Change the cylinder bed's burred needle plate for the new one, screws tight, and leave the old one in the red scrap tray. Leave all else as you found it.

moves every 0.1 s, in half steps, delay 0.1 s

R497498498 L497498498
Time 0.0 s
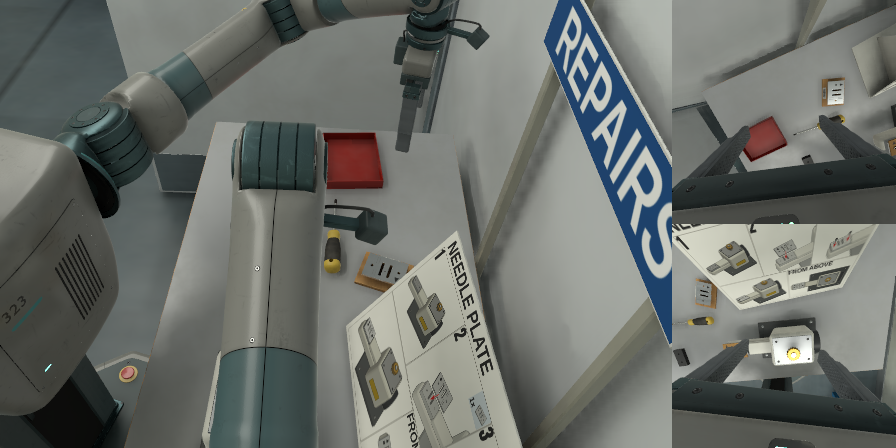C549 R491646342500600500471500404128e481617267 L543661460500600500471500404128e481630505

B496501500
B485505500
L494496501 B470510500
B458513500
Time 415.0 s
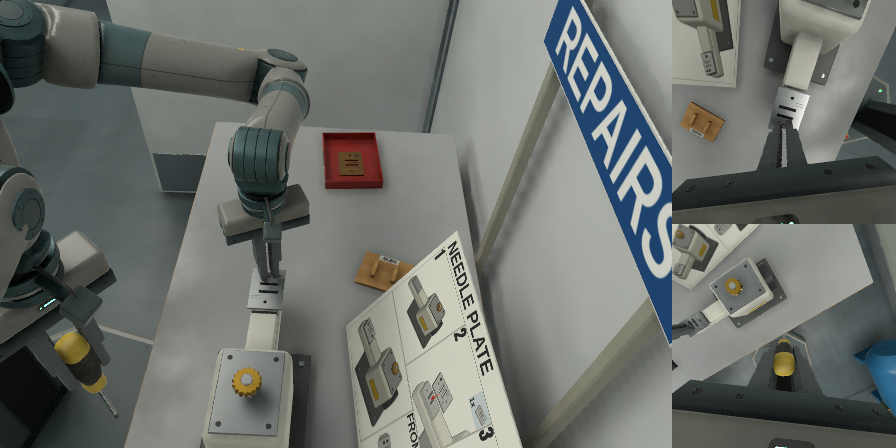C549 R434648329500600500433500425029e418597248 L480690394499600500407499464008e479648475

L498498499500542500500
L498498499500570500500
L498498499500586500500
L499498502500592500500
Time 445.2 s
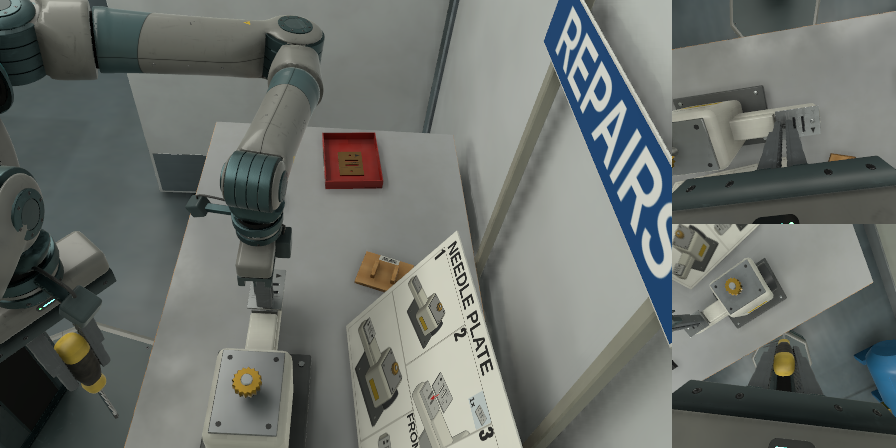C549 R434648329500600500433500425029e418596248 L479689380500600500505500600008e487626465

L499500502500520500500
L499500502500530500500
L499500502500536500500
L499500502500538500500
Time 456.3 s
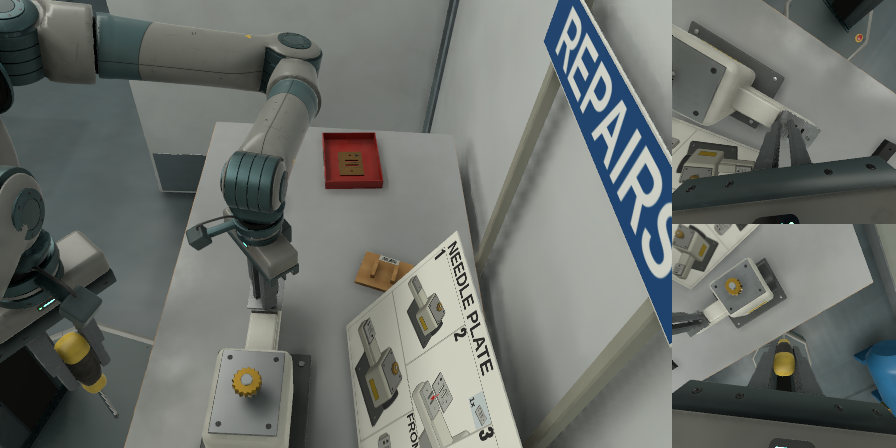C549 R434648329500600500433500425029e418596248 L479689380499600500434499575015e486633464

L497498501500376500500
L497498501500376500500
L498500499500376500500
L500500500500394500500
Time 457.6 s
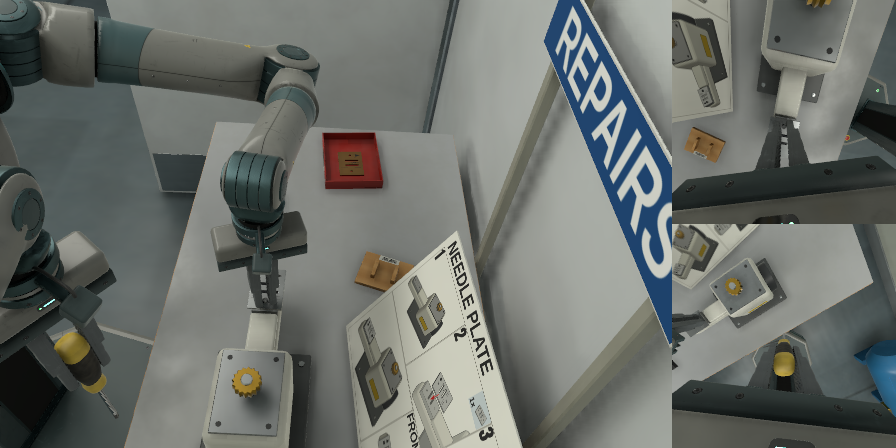C549 R434648329500600500433500425029e418596248 L479689380499600500404499471011e485639463

hold
L497498501500500500497
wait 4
L497498501500516500500
L497498501500546500500
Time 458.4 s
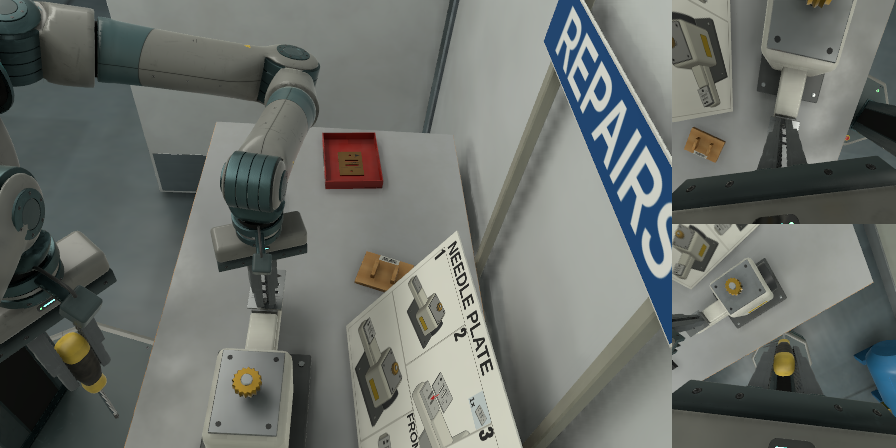C549 R434648329500600500433500425029e418596248 L479689380499600500404499472008e485639463

L497498501500576500500
L497498501500592500500
L497498501500598500500
L499498502500600500500
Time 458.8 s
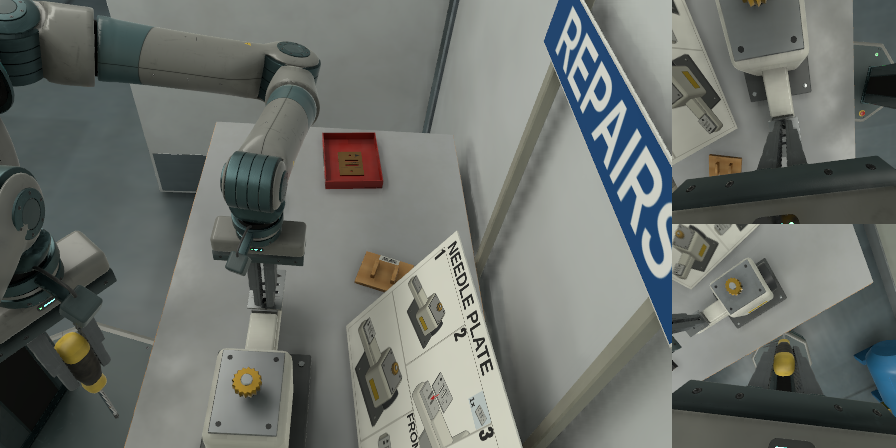C549 R434648329500600500433500425029e418596248 L479689380499600500401499515008e485637463

L499498502500600500500
L499498502500600500500
L499498502500600500500
L499498502500600500500
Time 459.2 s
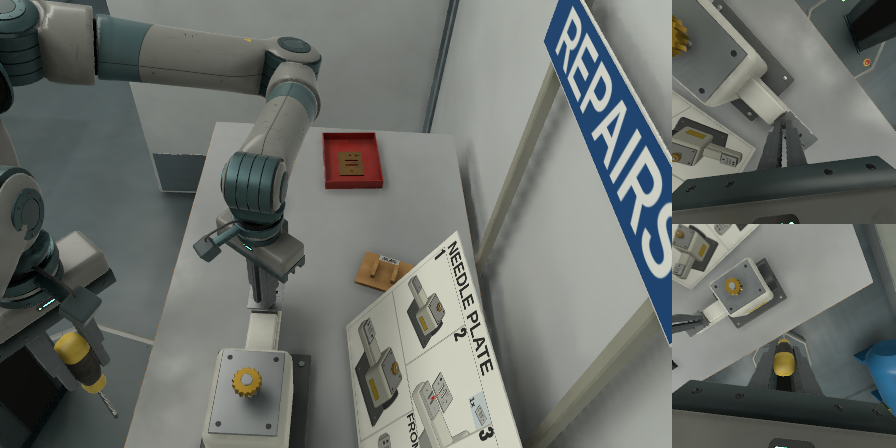C549 R434648329500600500433500425029e418596248 L479689380499600500427499568008e486635464

L499498502498600499500
L499498502498600499500
L499498502498600499500
L499498502500600500500
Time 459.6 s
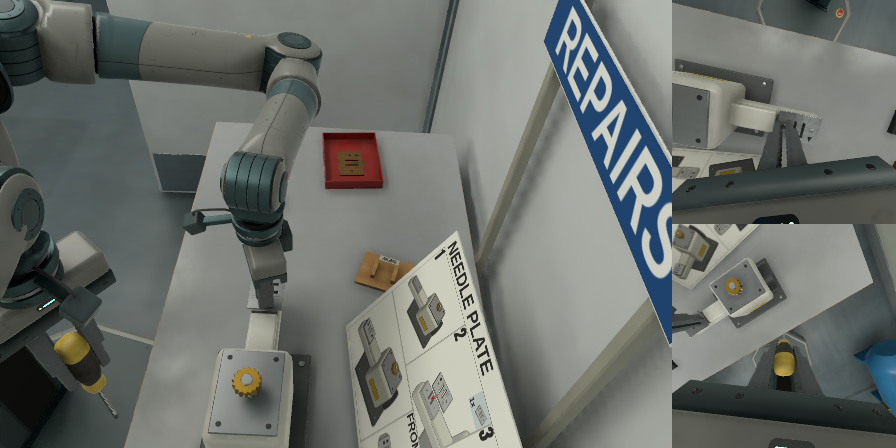C549 R434648329500600500433500425029e418596248 L479689380500600500478500597008e486633464

L500498500501600498500
L500498500501600498500
L500498500500600500500
L497498501500600500500
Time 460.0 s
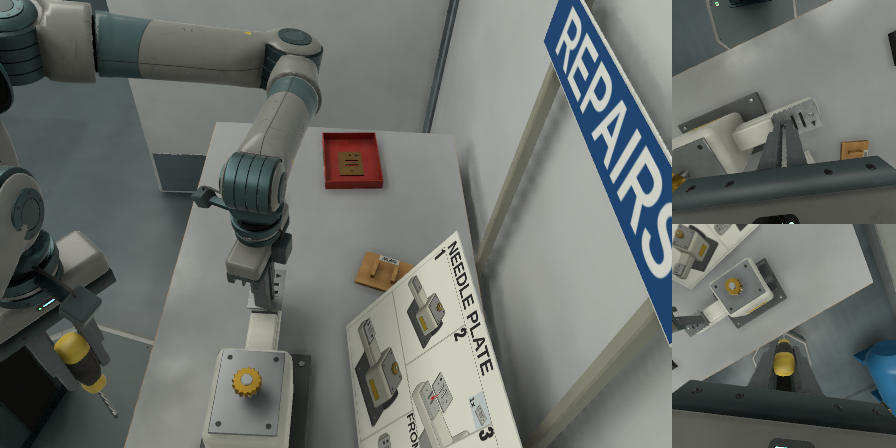C549 R434648329500600500433500425029e418596248 L479689380500600501536499593008e486631464

L497498501500600500500
L497498501498600499500
L497498501500600500500
L497498501500584500500
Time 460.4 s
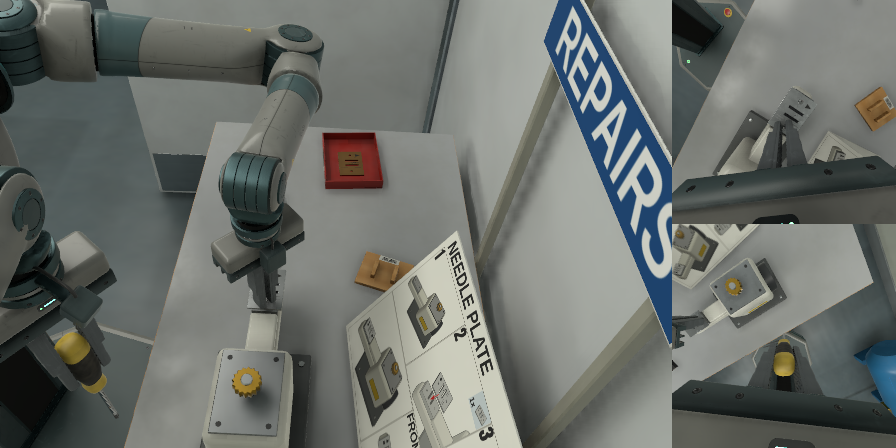C549 R435648329500600500433500425029e418596248 L479689380500600500583499556008e487629464

L497498501500554500500
hold
hold
hold
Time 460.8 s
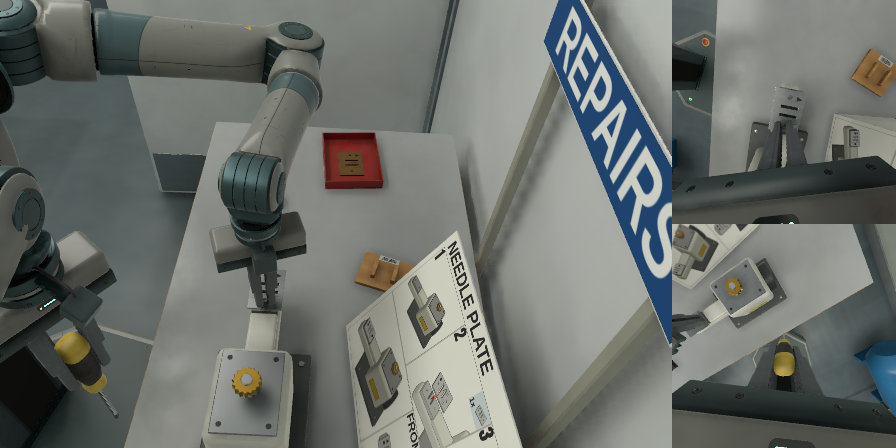C549 R434648329500600500433500425029e418596248 L479689380501600500596499528008e487628464

hold
L497498501500500500507
hold
hold
hold
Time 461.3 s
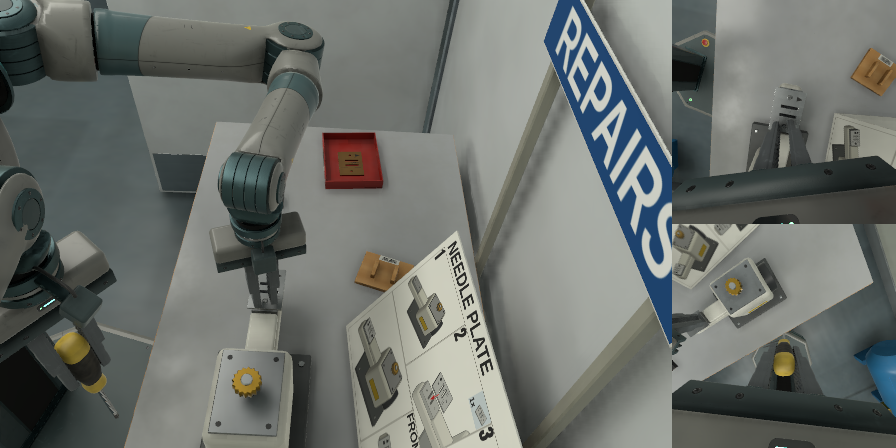C549 R434648329500600500433500425029e418596248 L479689380501600500596499528015e487628464

hold
L499498502500480500500
L499498502500442500500
L499498502500406500500
L500498500500384500500
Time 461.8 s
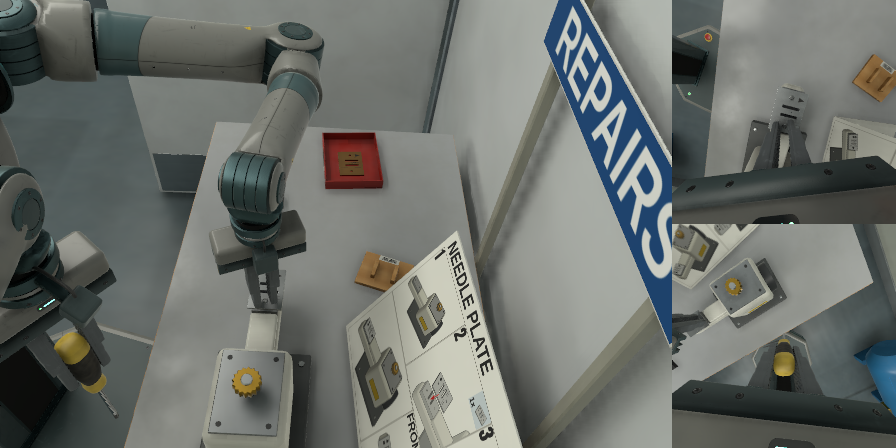C549 R434648329500600500433500425029e418596248 L479689380500600500592500540015e487629464

L500498500500378500500
L497500501500376500500
L497500501501374498500
L497498501501374498500
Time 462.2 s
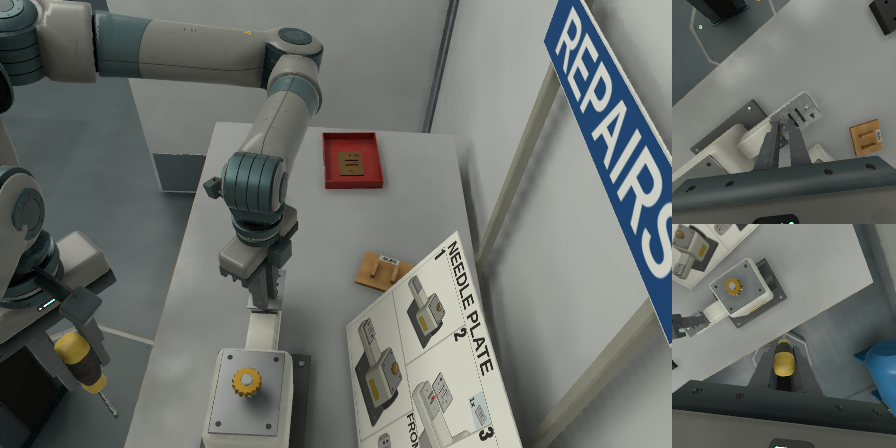C549 R434648329500600500433500425029e418596248 L479689380500600501544500590015e486631464

L497498501500374500500
L497498501500376500500
L499498502500376500500
L499498502500376500500
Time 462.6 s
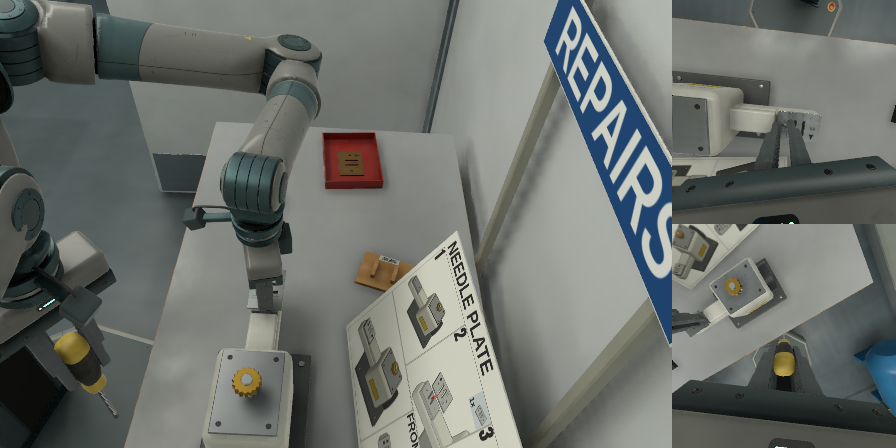C549 R434648329500600500433500425029e418596248 L479689380499600500471499596015e486634464

L497498501500374500500
L497498501500374500500
L498498499500374500500
L500498500500374500500
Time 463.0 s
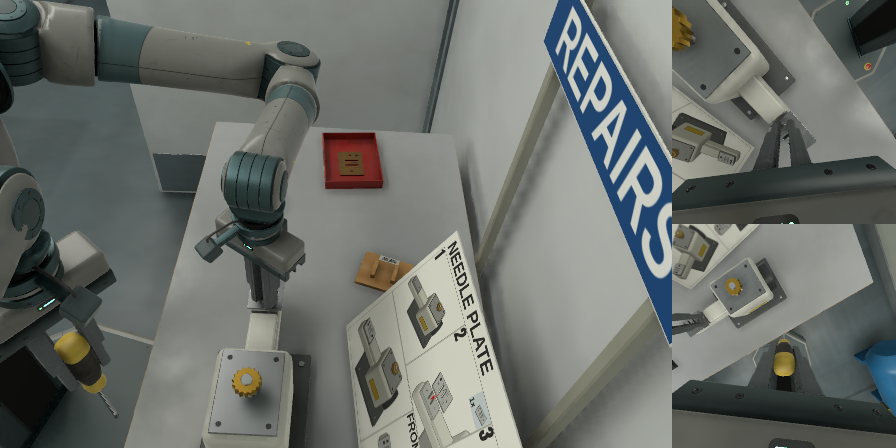C549 R434648329500600500433500425029e418596248 L479689380499600500414499551015e485637464

L497500501502376501500
L497500501502402501500
L497498501500442500500
hold
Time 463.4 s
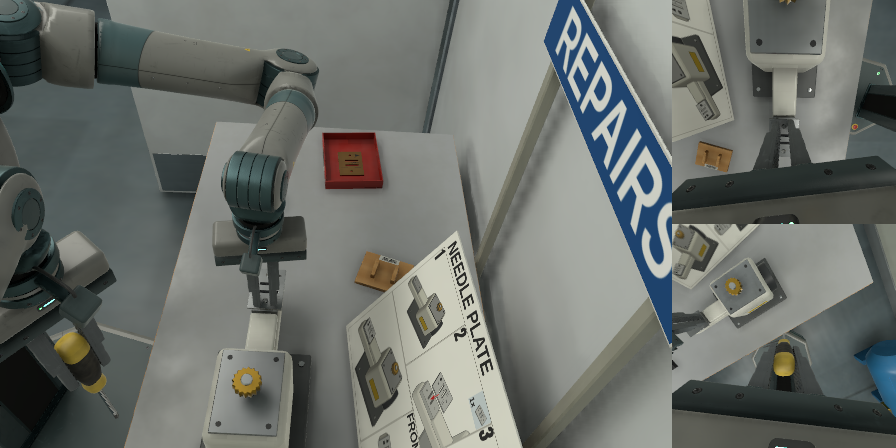C549 R434648329500600500433500425029e418596248 L479689380499600500402499482015e484641463

hold
L497498501500498500500
hold
hold
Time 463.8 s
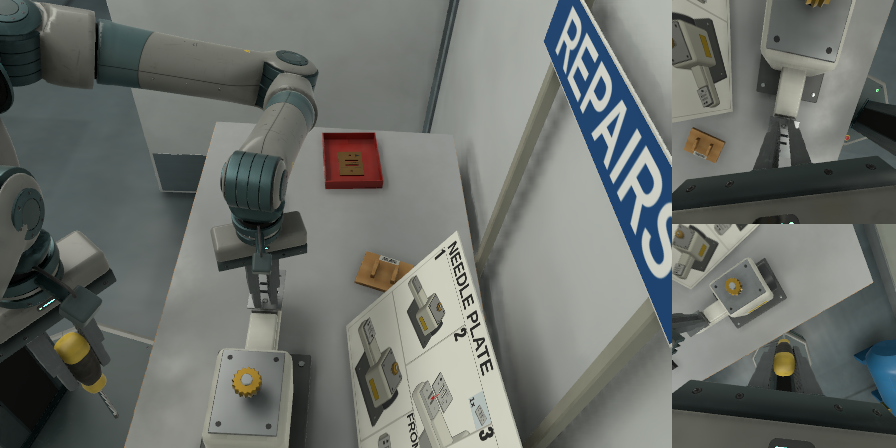C549 R434648329500600500433500425029e418596248 L479689380499600499404499472015e484641463

L500498500500500500494
hold
hold
L497498501
hold
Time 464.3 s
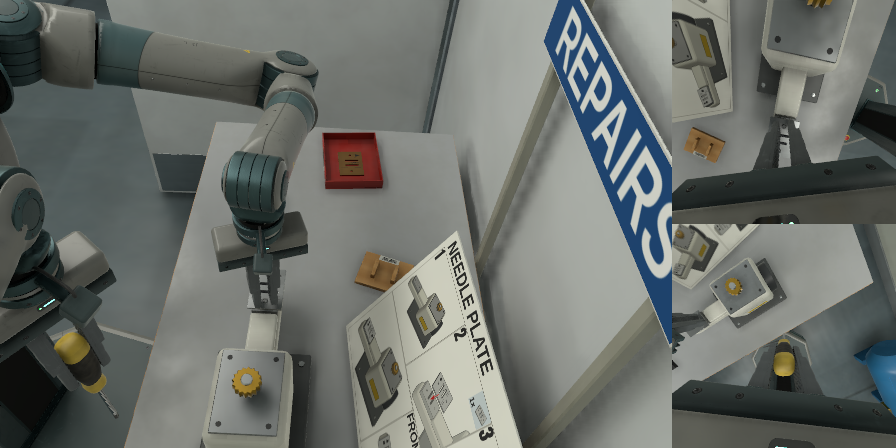C549 R434648329500600500433500425029e418596248 L480689380499600500404499471015e484641463

L497498501501500498497
hold
hold
hold
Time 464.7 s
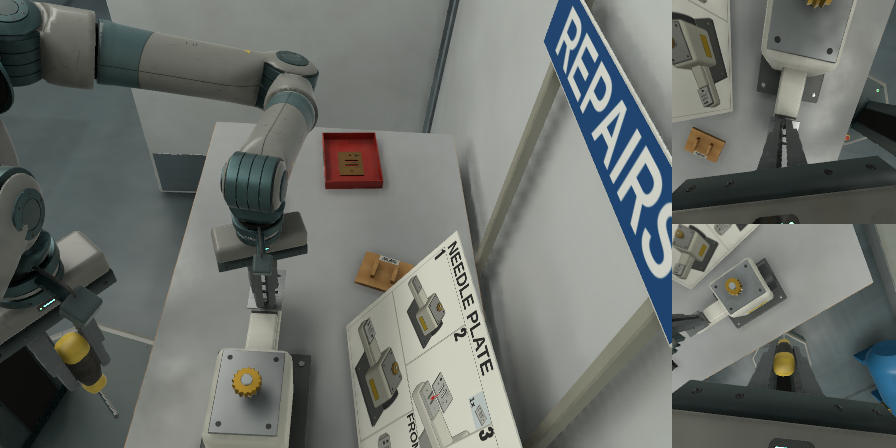C549 R434648329500600500433500425029e418596248 L480689380499600500404499471008e484641463

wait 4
L497498501500508500500
L497498501500536500500
L497498501500568500500
L497498501499590502500
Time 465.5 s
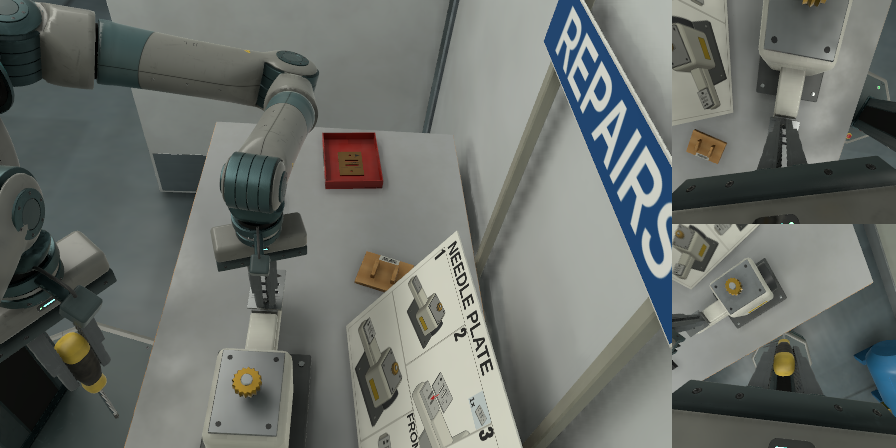C549 R434648329500600500433500425029e418596248 L479689380500600500403500478008e484641462

L497498501499598502500
L499498502500600500500
L499498502500600500500
L499498502500600500500
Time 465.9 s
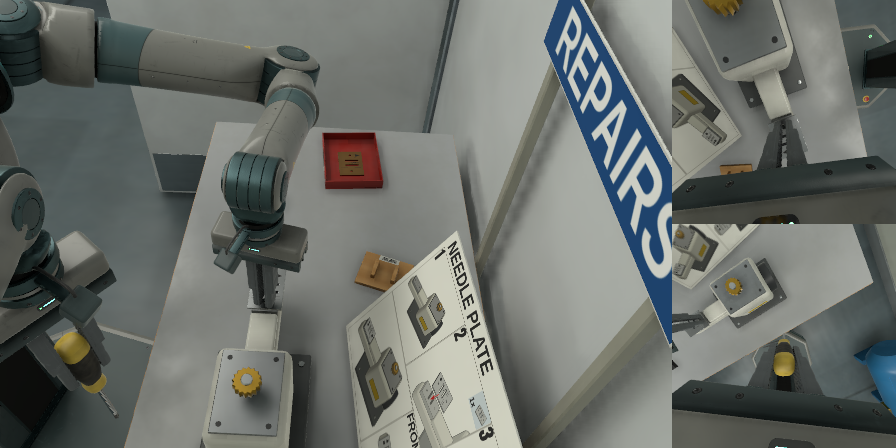C549 R434648329500600500433500425029e418596248 L479689380499600500405499532008e485638463

L499498502500600500500
L499498502500600500500
L499498502498600499500
L499498502498600499500
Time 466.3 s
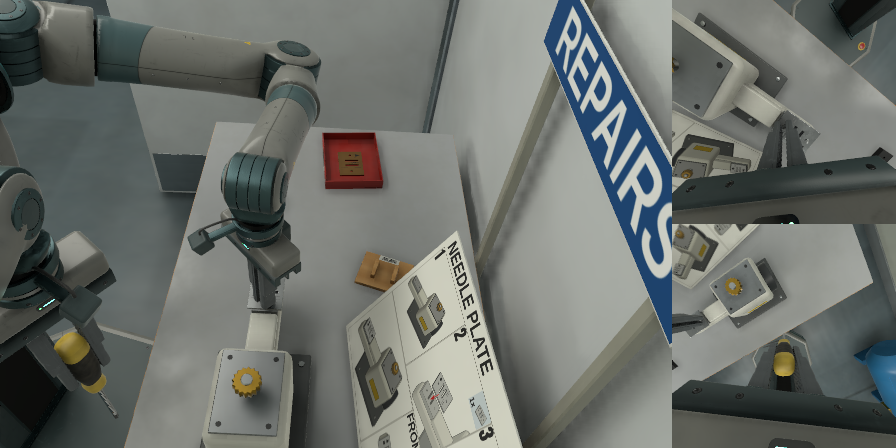C549 R434648329500600500433500425029e418596248 L479689380499600501434499575008e486636463

L499498502498600499500
L499498502500600500500
L499498502500600500500
L499498502501600498500
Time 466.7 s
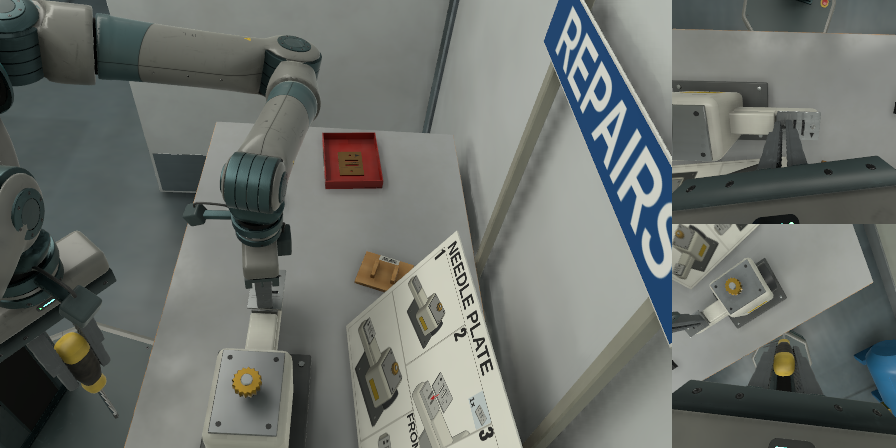C549 R434648329500600500433500425029e418596248 L479689380500600500496500600008e486634464

L499498502500600500500
L499498502500600500500
L499498502500600500500
L499498502498600499500
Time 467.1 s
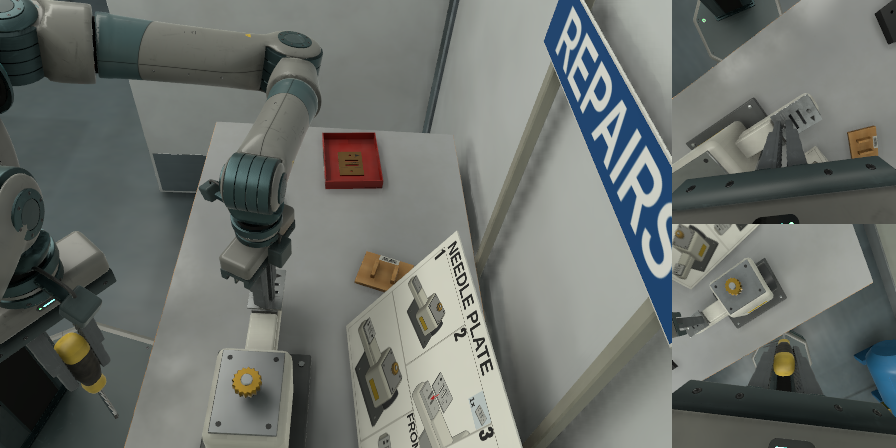C549 R434648329500600500433500425029e418596248 L479689380500600501553499585008e486632464

L499498502498600499500
L499498502500592500500
L497498501500562500500
L497498501500532500500
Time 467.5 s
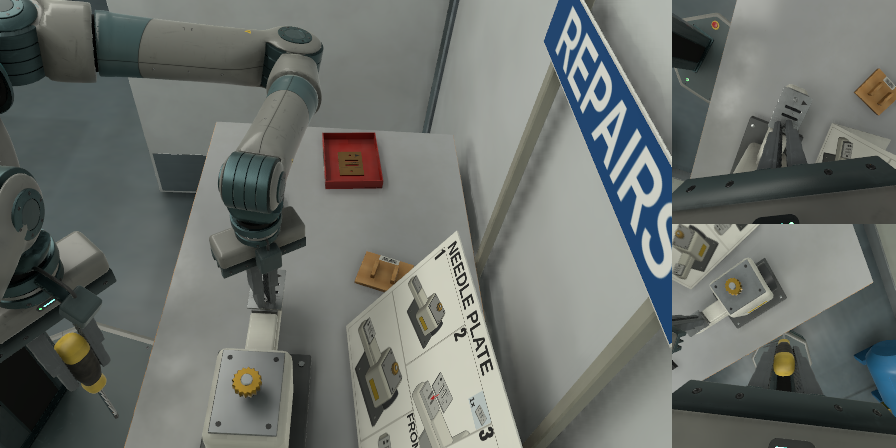C549 R434648329500600500433500425029e418596248 L479689381501600500591499541008e487630464

hold
hold
hold
L497498501500500500507
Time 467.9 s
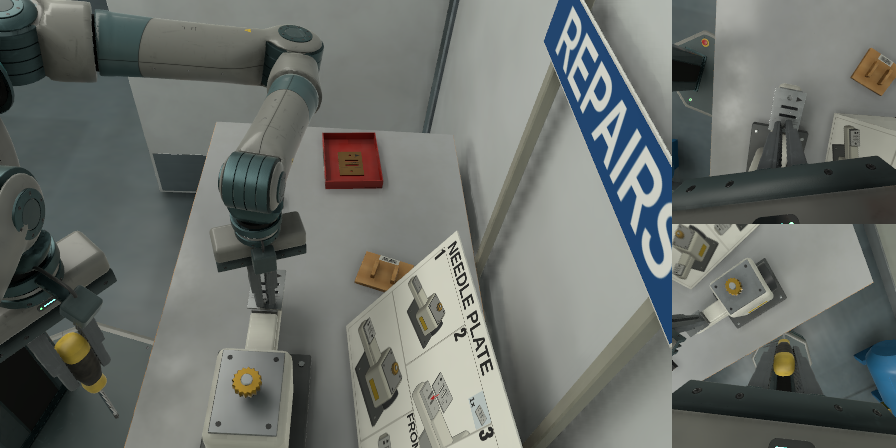C549 R434648329500600500433500425029e418596248 L479689381501600500596499528008e487630464

hold
hold
hold
L499498502500490500500
L500498500500454500500
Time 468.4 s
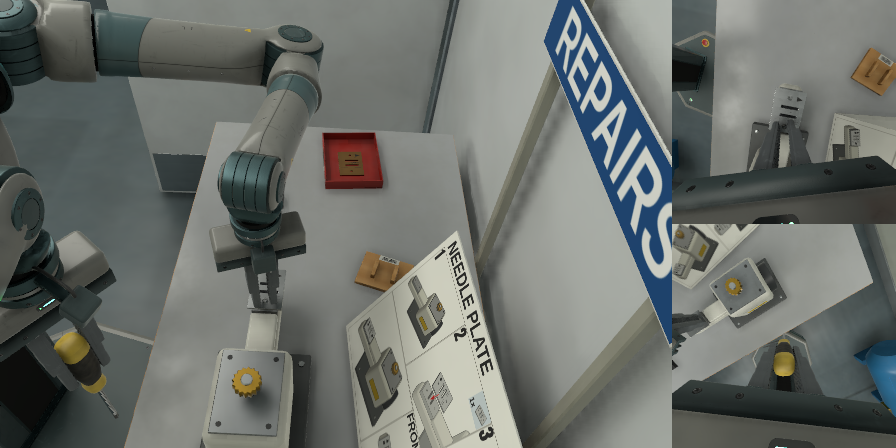C549 R434648329500600500433500425029e418596248 L479689381500600500596499528015e487630464

L500498500500416500500
L498498499500388500500
L497498501500378500500
L499498502500376500500
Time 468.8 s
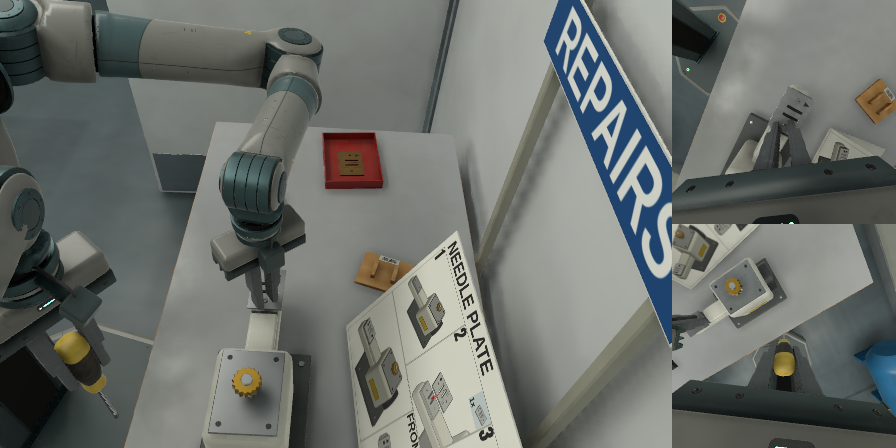C549 R434648329500600500433500425029e418596248 L479689380500600500583500556015e486631464

L499500502501376498500
L499500502501374498500
L497498501500374500500
L497498501500374500500
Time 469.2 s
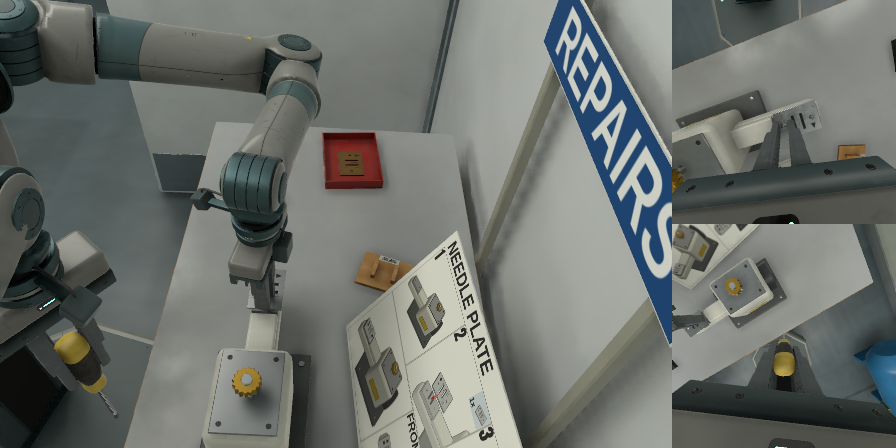C549 R434648329500600500433500425029e418596248 L479689380500600501514499599015e486634463

L497498501500376500500
L498498499500376500500
L498498499501376498500
L499498502501374498500
